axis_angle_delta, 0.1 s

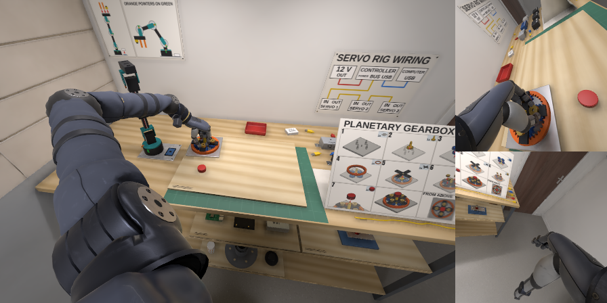R 388 -434 268, 0 0 -100, 100 0 0, 96, tips 15 -12 123, 21 106 124, 4 106 125, -13 107 122, -28 104 102. L 411 636 56, 0 -1 -100, -92 39 0, 7, tips 18 -32 124, 15 -63 125, 7 -45 63, -10 -43 56, -22 -41 51. Base. Head 52 40. Camera 103 67 546, 47 60 -64, 79 -62 0

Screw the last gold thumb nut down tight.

right position: 0.0 0.0 0.0
left position: 0.1 0.2 0.0; rotation: 0.00 0.00 -1.00 8.6; gripper: 0.0; thumb: -0.3 -1.8 -0.6; index: 0.4 2.0 -0.8; middle: 0.0 0.0 0.0; ring: 0.0 0.0 0.0; little: 0.0 0.0 0.0
base: 0.0 0.0 0.0
